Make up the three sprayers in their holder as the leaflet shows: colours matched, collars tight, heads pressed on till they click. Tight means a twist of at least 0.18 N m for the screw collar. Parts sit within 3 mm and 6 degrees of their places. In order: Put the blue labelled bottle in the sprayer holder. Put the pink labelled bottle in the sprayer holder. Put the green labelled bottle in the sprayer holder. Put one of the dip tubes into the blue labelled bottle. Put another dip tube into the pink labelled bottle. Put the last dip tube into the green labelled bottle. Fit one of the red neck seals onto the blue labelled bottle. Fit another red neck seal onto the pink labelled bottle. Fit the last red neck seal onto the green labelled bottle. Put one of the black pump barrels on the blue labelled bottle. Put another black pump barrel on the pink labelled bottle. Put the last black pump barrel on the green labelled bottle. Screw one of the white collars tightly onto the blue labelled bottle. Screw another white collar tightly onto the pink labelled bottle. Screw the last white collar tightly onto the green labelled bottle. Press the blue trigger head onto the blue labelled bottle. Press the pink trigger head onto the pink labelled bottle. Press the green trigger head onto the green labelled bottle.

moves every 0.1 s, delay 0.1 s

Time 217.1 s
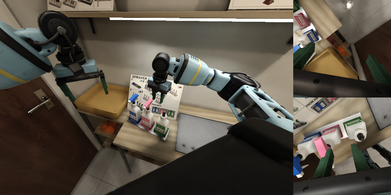C540 R521596352500600500576500436038e595556324 L443563325500600500407500463110e396536271

R561517482499518500500
R560520483499518500500
R560521485500518500500
R560523485500517499500
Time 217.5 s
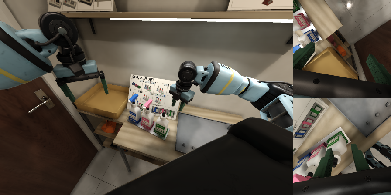C540 R544603346500600500559500419038e613557312 L443564326500600500407500463110e395537272

R559523486500517499500
R559521488500518500500
R558520487500517500500
R558521486499517500500
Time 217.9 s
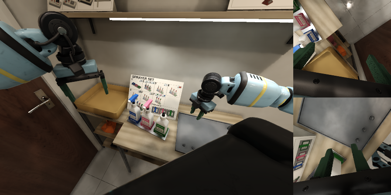C540 R570613340500600500535500406038e630552291 L443563326500600500407500463110e395536272

R559522486499518500500
R558521486500518500500
R557521484500518500500e509484465
R556521483500517499500e506488470
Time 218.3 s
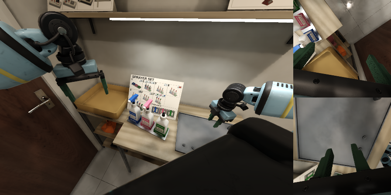C540 R596622334500600500509500400038e638543273 L443564326500600500407500463110e395536272

R556521482500517499500
R556521482500517500500
R557520483500515500500
R553518486501511500500
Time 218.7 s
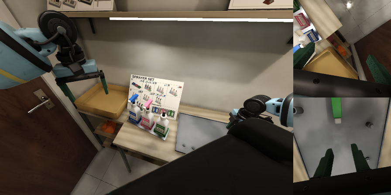C540 R621631325500600499482499402038e640538262 L443563325500600500407500463110e395536271

R539513490501507500500
R526508494500503499500
R512504498
R503501500
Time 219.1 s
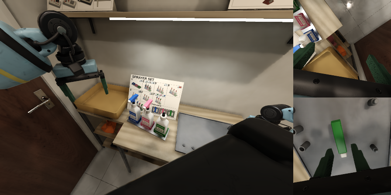C540 R639637321500600500471500404038e640537259 L443563325500600500407500463110e395536271

R500500500
hold
R500501500
R500507500500501500500
R500513500500502500500
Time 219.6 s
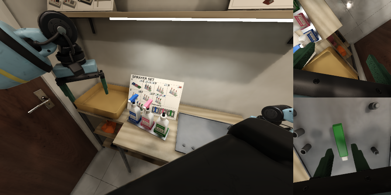C540 R640638321500600500471500404038e640537259 L443563325500600500407500463110e395536271

R500518501e500509508
R501520501e500511509
R501517501
R501512501500500500462
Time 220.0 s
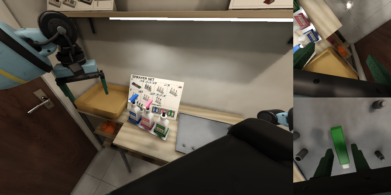C540 R641647321500600500469500405038e640540263 L443563325500600500407500463110e395536271

hold
hold
R500500499
R500499500
